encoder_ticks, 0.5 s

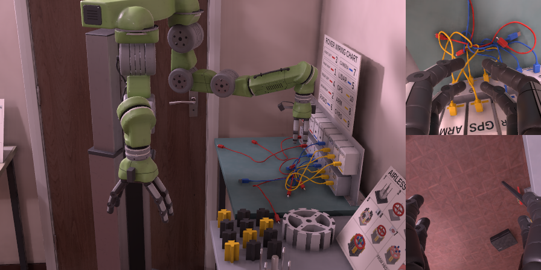R joints 63 5 83 29 110 160 43, 297 -618 265, 0 0 -100, 100 7 0, 126, tips 18 -74 147, 18 74 147, -18 74 147, -18 -74 147. L joints 0 -2 80 31 53 -139 -26, 550 200 195, 1 0 -100, -19 98 0, 21, tips 19 18 147, 18 -19 147, -18 -18 147, -18 18 147. Torso joints 803. Base. Camera 847 -1629 918, -33 87 -37, 93 36 1
2763,2100,2994,2380,3295,3867,2533,126,18,-74,147,18,74,147,-18,74,147,-18,-74,147,2052,2021,2963,2402,2652,466,1749,21,19,18,147,18,-19,147,-18,-18,147,-18,18,147,803,0,0,2048

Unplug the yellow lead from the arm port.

2764,2098,2998,2379,3294,3868,2531,126,18,-74,147,18,74,147,-18,74,147,-18,-74,147,2018,2329,2709,2288,2567,590,1749,21,19,18,147,18,-19,147,-18,-18,147,-18,18,147,803,0,0,2048
